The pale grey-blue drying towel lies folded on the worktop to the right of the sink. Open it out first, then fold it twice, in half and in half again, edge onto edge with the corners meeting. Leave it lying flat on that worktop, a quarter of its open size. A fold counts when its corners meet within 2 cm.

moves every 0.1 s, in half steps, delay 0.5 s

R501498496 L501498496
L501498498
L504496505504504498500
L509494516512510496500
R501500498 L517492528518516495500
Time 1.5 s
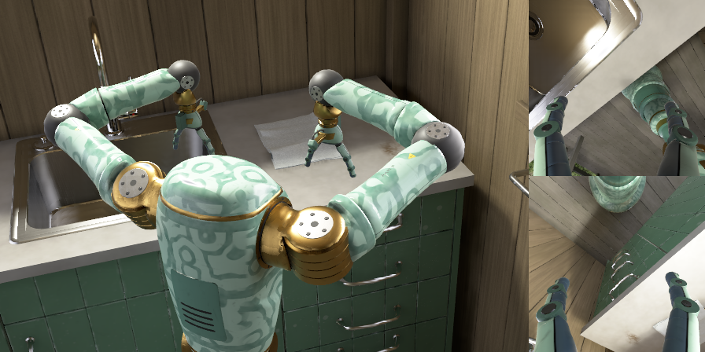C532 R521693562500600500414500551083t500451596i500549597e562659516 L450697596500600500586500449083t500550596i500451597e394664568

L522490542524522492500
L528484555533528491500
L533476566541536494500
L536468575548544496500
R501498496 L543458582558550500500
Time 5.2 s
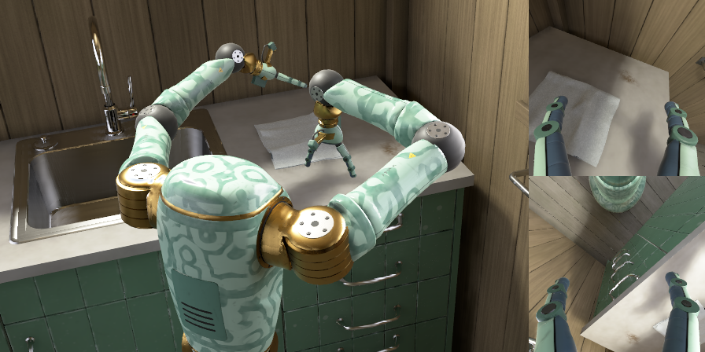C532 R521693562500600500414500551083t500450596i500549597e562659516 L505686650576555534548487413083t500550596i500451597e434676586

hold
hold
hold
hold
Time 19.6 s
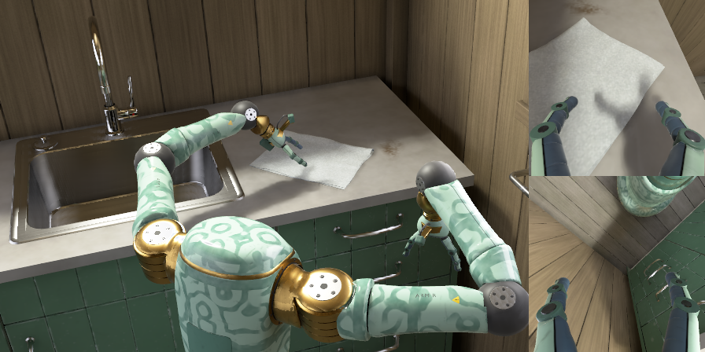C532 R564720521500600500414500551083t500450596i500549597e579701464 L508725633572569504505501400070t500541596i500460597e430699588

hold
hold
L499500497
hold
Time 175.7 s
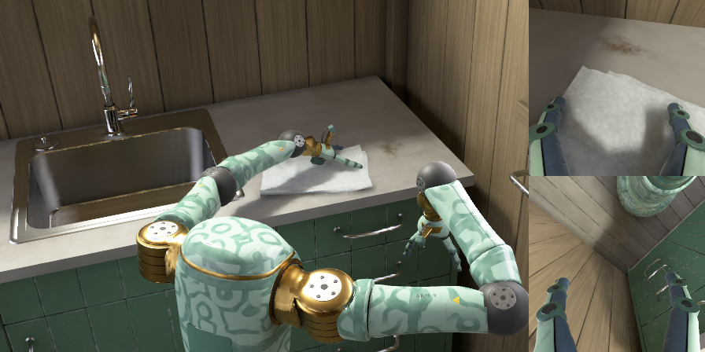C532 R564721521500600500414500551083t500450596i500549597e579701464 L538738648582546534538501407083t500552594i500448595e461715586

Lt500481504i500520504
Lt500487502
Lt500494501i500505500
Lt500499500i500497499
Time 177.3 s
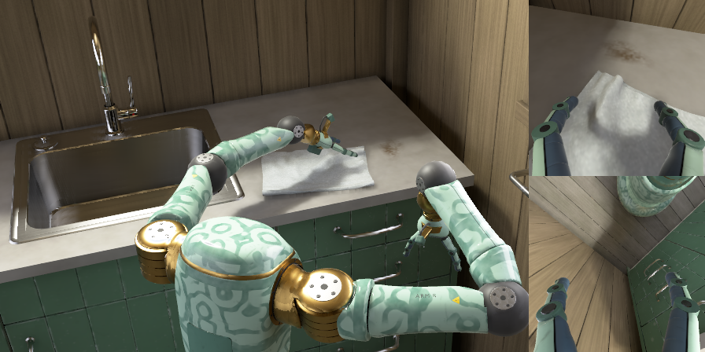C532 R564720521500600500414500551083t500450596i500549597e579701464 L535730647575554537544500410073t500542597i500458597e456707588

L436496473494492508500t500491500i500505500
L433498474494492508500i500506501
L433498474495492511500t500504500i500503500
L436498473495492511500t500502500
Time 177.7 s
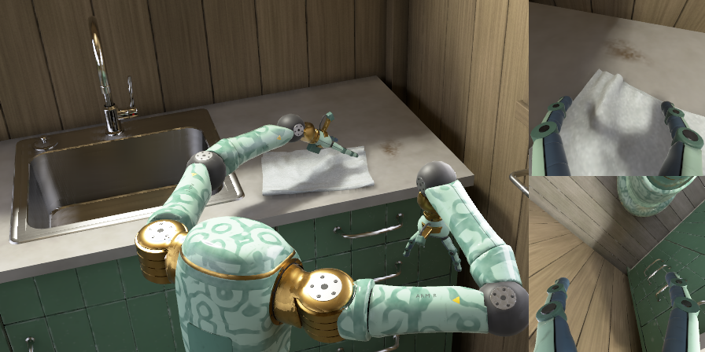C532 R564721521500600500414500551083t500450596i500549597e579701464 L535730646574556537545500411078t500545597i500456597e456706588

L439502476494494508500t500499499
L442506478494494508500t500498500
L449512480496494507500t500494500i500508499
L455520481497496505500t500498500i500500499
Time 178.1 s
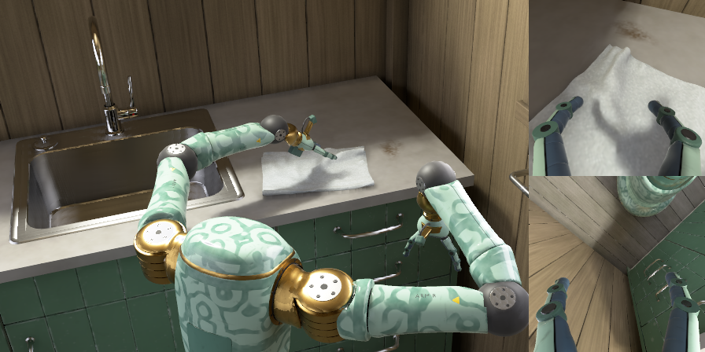C532 R564720521500600500414500551083t500450596i500549597e579701464 L521729642568562539550499413058t500534597i500466598e441701589

L467524488498498503500t500495500i500506500
L481522492498498503500t500501500i500496500
L492514494t500501500
hold
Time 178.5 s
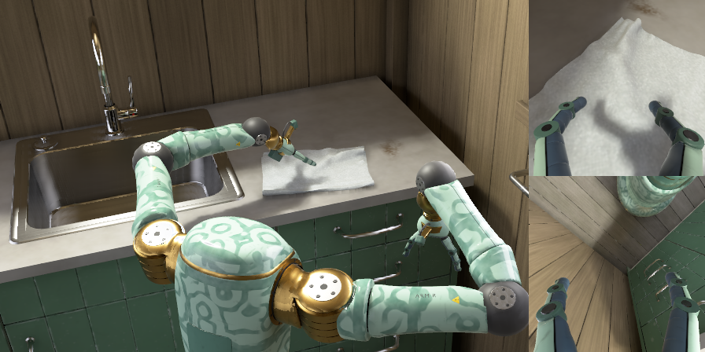C532 R564720521500600500414500551083t500450596i500549597e579701464 L509730637562567540555500416056t500535596i500468597e428698588

hold
hold
L498506499
L497512498
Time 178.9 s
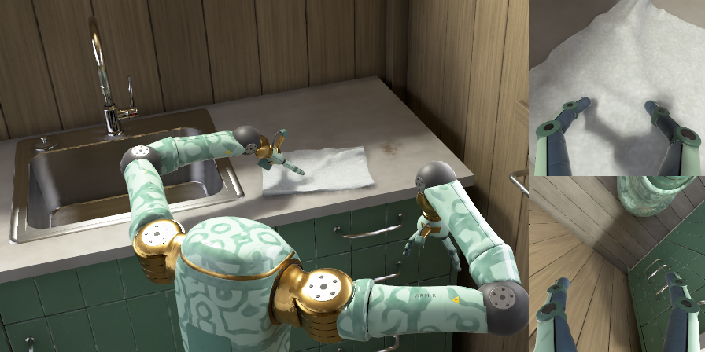C532 R564720521500600500414500551083t500450596i500549597e579701464 L503735635559570540556500417050t500531597i500471597e422699587

L490510490
L480502484
L475500480
L475500480
L475500483
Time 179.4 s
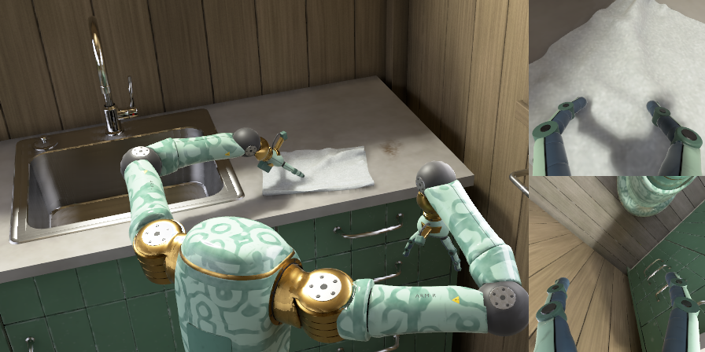C532 R564720521500600500414500551083t500450596i500549597e579701464 L503737635559570540556500417054t500533597i500468597e422700587

L477498484
L483484489e490488493
L497468498501500498500
L522464507504498493500
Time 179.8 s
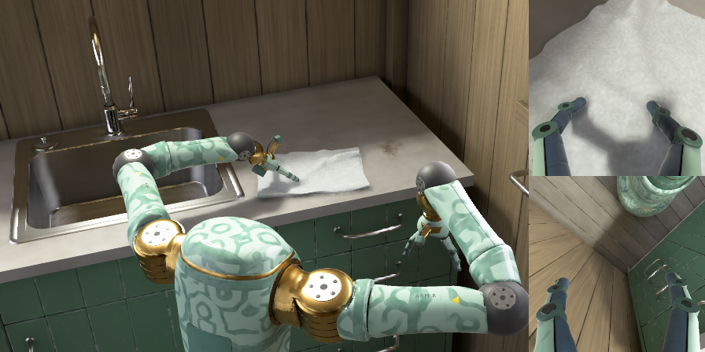C532 R564720521500600500414500551083t500450596i500549597e579701464 L498737632559570540556500417054t500533597i500467597e417701585

L543470519507496490500
L554478527511496488500
L561480532513496485500
L564480531511496483500
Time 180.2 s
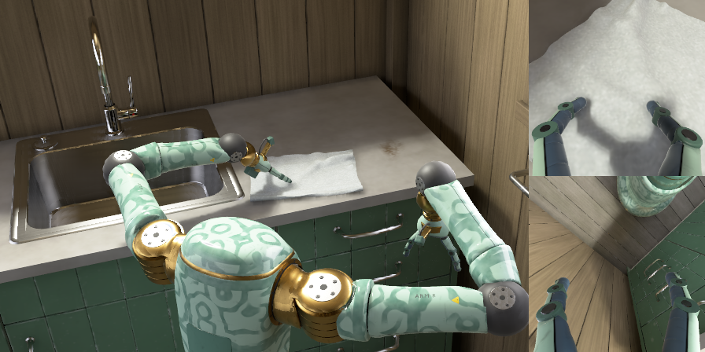C532 R564721521500600500414500551083t500450596i500549597e579702464 L495735630559570540556500417054t500533597i500467597e413700583

L560482529510496485500
L536488517507496490500
L511494505
hold
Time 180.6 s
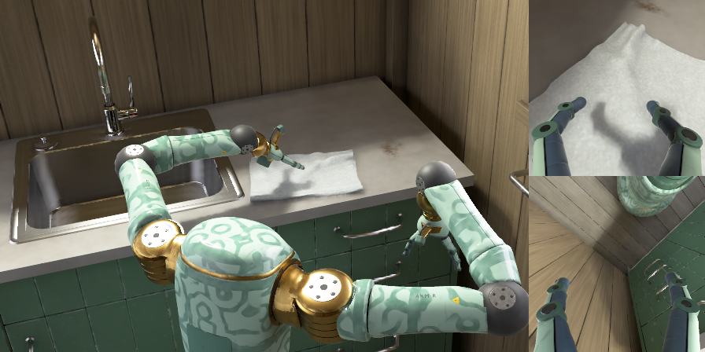C532 R564720521500600500414500551083t500450596i500549597e579702464 L505730635563563546558500419054t500533597i500467597e420698586

hold
L510504507t500494500i500506500
L523506513503502499500t500488500i500512500
L528506516i500512500
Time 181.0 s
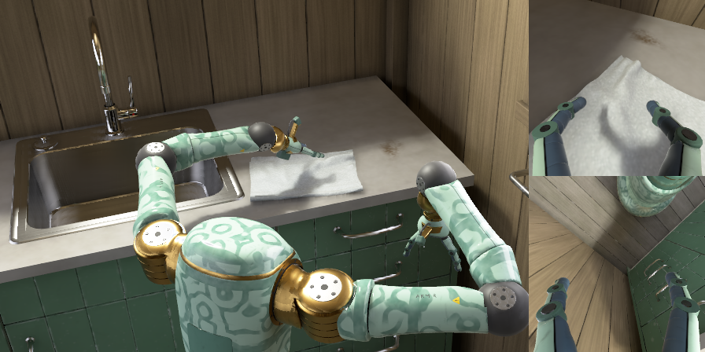C532 R564721521500600500414500551083t500450596i500549597e579702464 L515727640567554551560499420054t500533597i500467597e430699588

L526506515501502498500i500512500
L526506515502502497500t500494500i500507500
L528506516t500494499i500508499
L528506516501500498500t500495500i500504500
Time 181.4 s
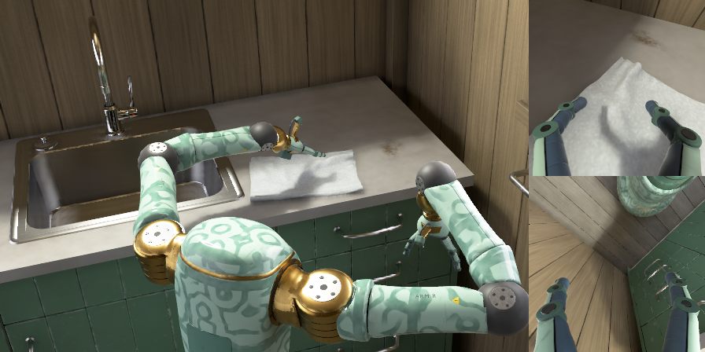C532 R564720521500600500414500551083t500450596i500549597e579702464 L517727641567554551560500420049t500530597i500470597e431699588

L526506515501500498500t500498500
L525506517502502497500t500494499i500508498
L525506517t500498499i500503499
L526506515t500494498i500509497
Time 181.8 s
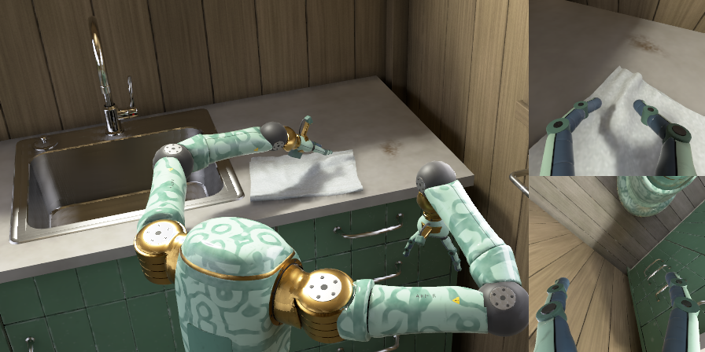C532 R564720521500600500414500551083t500450596i500549597e579702464 L523729645569552551559500419026t500519597i500482597e439701589

L526506515501500498500t500501501i500498502
L526506515502502497500i500497502
L524506514
L513504506
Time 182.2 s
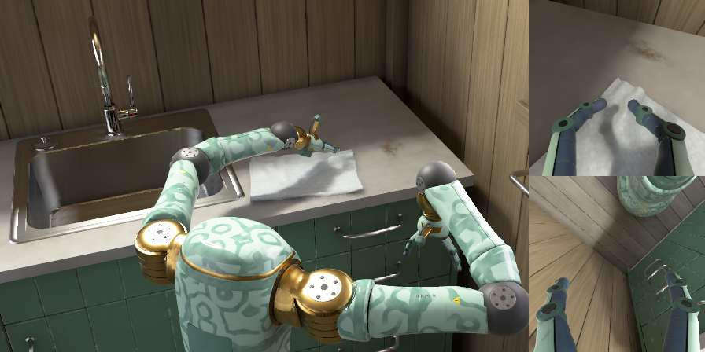C532 R564720521500600500414500551083t500450596i500549597e579702464 L529731649570551550558500419015t500514596i500488596e447704589

Li500499500
hold
hold
hold
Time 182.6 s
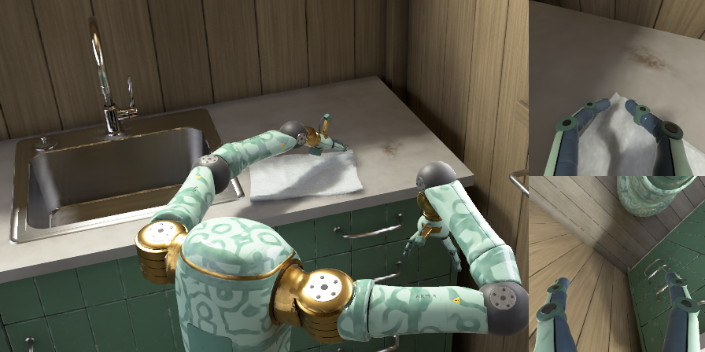C532 R564720521500600500414500551083t500450596i500549597e579702464 L536732653571549550558500418014t500513596i500488597e458708587

hold
hold
L494496494
hold
L494498494
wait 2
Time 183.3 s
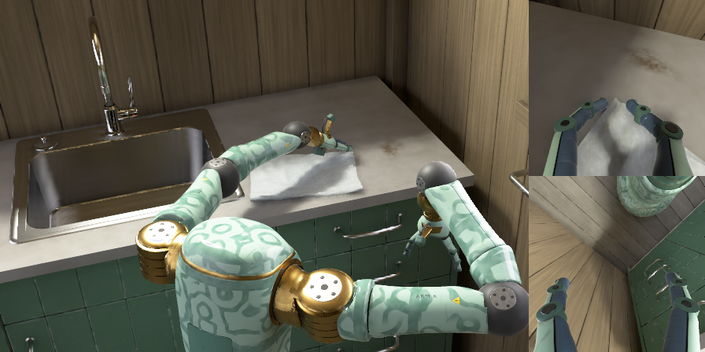C532 R564721521500600500414500551083t500450596i500549597e579702464 L537733654571549550558500418016t500514597i500487597e463710586

L493508500
L489520502
L490522500
L494516498
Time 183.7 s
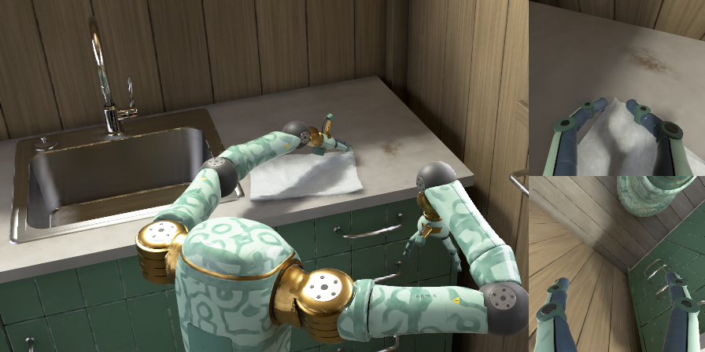C532 R564721521500600500414500551083t500450596i500549597e579702464 L537733654571549550558500418016t500514597i500487597e462709586

L496508495
hold
hold
hold
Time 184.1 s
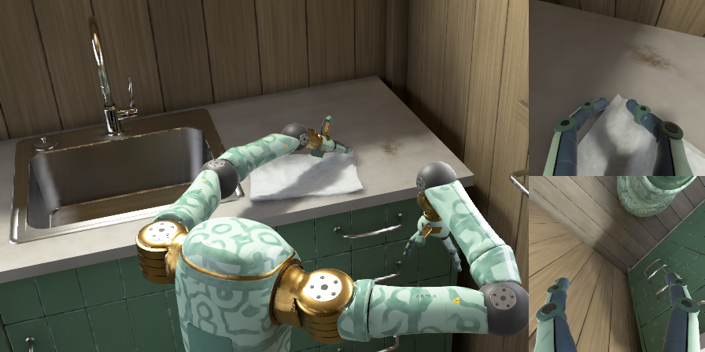C532 R564721521500600500414500551083t500450596i500549597e579702464 L536735655571549550558500418016t500514597i500487597e462711586

Lt500494500i500505500
hold
Li500505500
Lt500494500i500506500
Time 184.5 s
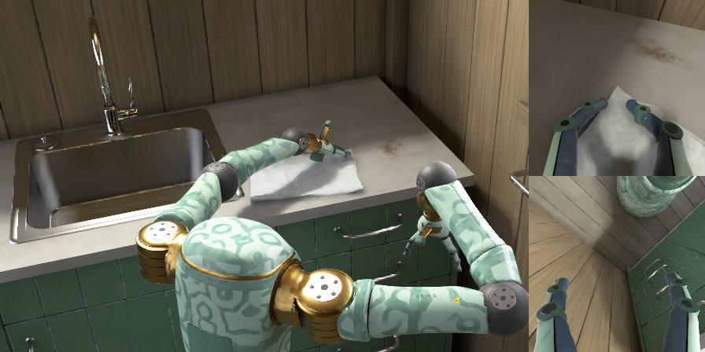C532 R564720521500600500414500551083t500450596i500549597e579702464 L536737655571549550558500418016t500514597i500487597e462712586

Lt500494500i500506500
Lt500494500i500506500
Lt500494499i500506499
Lt500494499i500507499
Lt500493499i500508499
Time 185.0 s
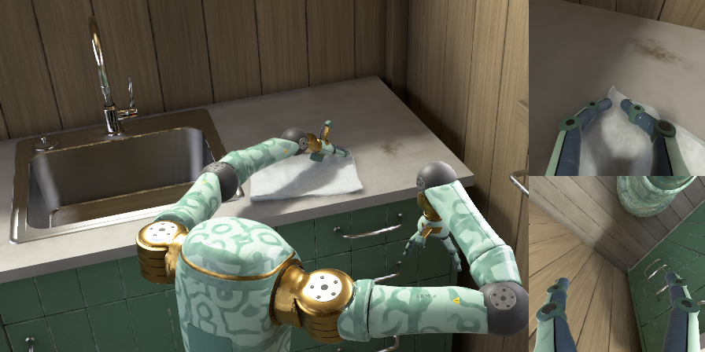C532 R564721521500600500414500551083t500450596i500549597e579702464 L536737655571549550558500418005t500508597i500492597e462712586

Lt500494497i500509496
Lt500489494i500516491
Lt500486491i500522486
L497492493t500486492
L496478488i500522487
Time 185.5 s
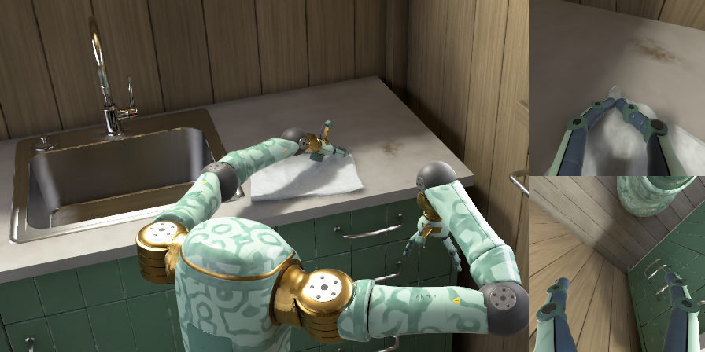C532 R564721521500600500414500551083t500450596i500549597e579702464 L536737655571549550558500418000t500504598i500494598e462712586

L494468484t500487493
L494464484
L495464482
L495466482
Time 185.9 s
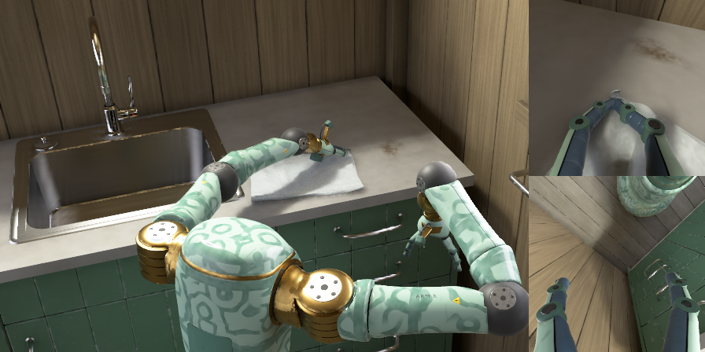C532 R564721521500600500414500551083t500450596i500549597e579702464 L536737655571549550558500418000t500501597i500496598e462712586

L495472487t500502500i500504498
hold
hold
L498498496t500498499i500506497
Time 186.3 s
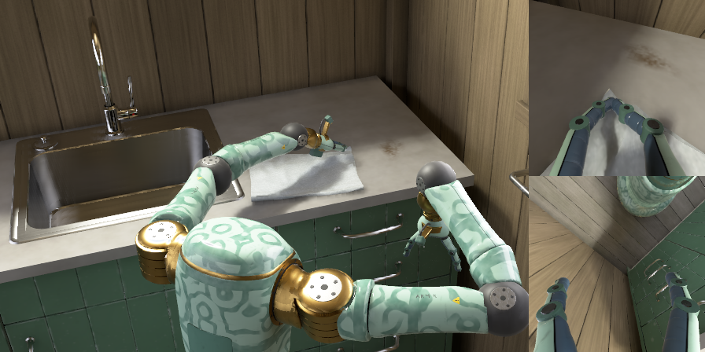C532 R564720521500600500414500551083t500450596i500549597e579702464 L535732653571549550558500418000t500500596i500495599e458708587

Lt500497499i500507497
hold
Li500507497
hold
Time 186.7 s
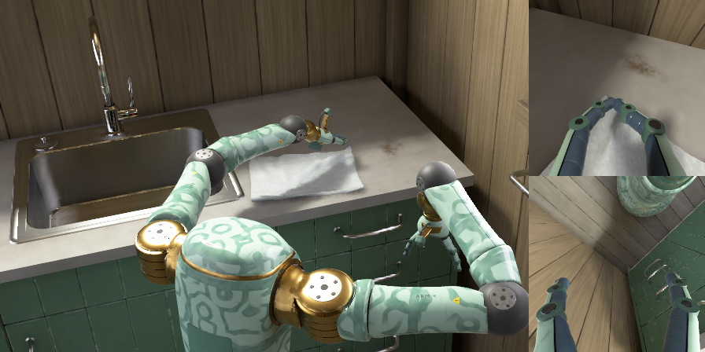C532 R564721521500600500414500551083t500450596i500549597e579702464 L535727651571549550558500418000t500503597i500495599e455705588

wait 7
Li500506497
hold
hold
Lt500497498
Li500507497
hold
Lt500496498i500508496
Li500509496
hold
Lt500496498
hold
Li500508496
hold
hold
L498510503t500497498
L498520511t500500498i500504497
L499526512t500507500i500496499
L498524511t500511500i500490499
L497524508t500511500i500490500
L497522505t500506500
L497522501i500497500
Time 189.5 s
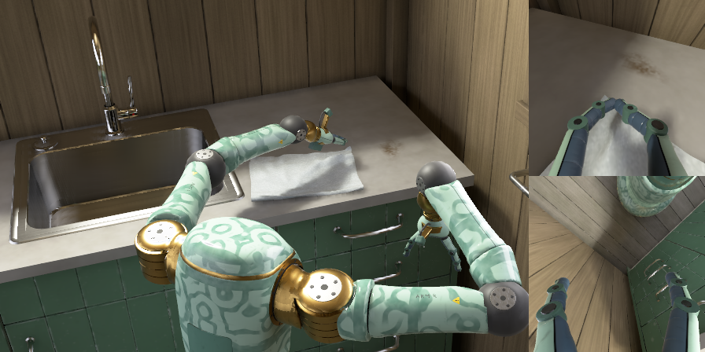C532 R564720521500600500414500551083t500450596i500549597e579702464 L535728651571549550558500418000t500503596i500496598e456705588

L497520498
L496510495
hold
Lt500499500i500505499
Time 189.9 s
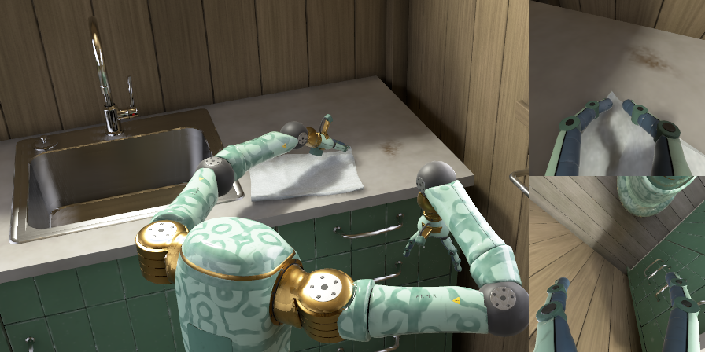C532 R564721521500600500414500551083t500450596i500549597e579702464 L535733654571549550558500418012t500512596i500489597e460710587

Lt500494498i500511496
Lt500490496i500517492
Lt500490496i500514493
L497500498t500495499i500507498
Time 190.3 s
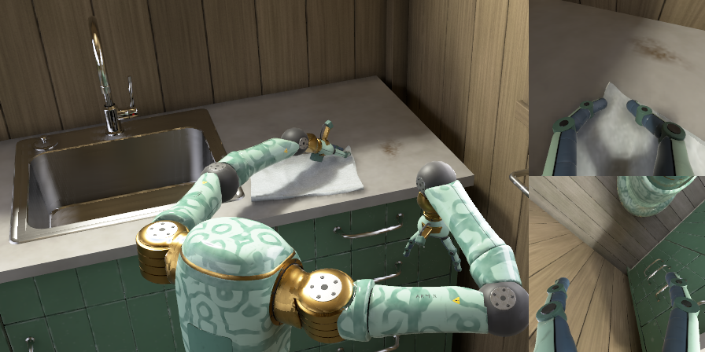C532 R564720521500600500414500551083t500450596i500549597e579702464 L536737655571549550558500418017t500514596i500486597e462712586

Lt500498500i500502500
Lt500500501i500500501
L496500495
Lt500501501i500499501
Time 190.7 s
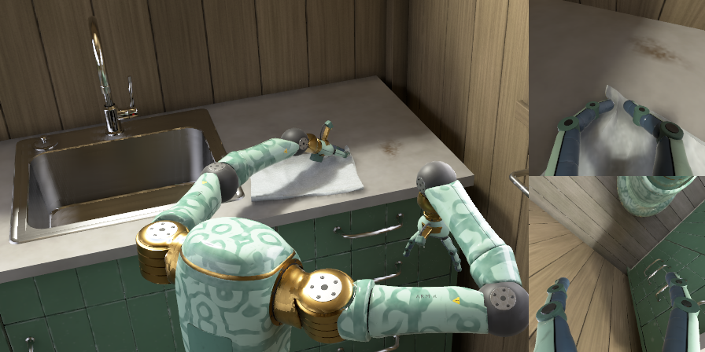C532 R564721521500600500414500551083t500450596i500549597e579702464 L536737655571549550558500418003t500509594i500495594e462712586

Li500498501
Li500498501
Lt500502501i500498501
Lt500501501i500500501
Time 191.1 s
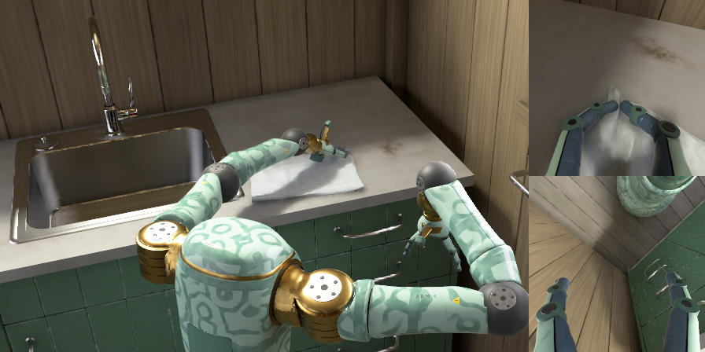C532 R564720521500600500414500551083t500450596i500549597e579702464 L536738655571549550558500418001t500508594i500496594e462713586

Lt500497499i500507497
L496498495t500493497i500513494
L497486491t500492497
L496474485i500512494
L495466482t500492497
L493464481
L493464481i500513493
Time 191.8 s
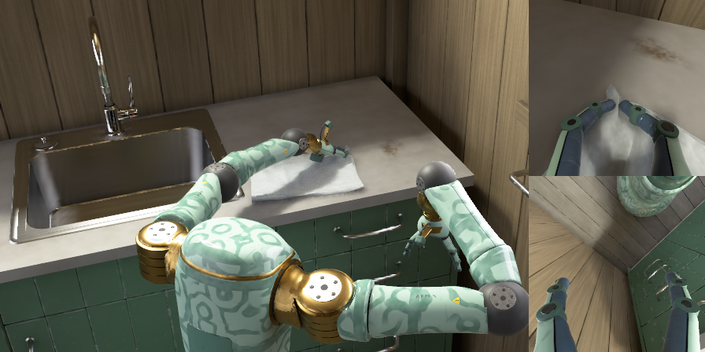C532 R564721521500600500414500551083t500450596i500549597e579702464 L536738655571549550557500418002t500508595i500495595e462713586

L495466482
L496478488t500492496
hold
L498498496
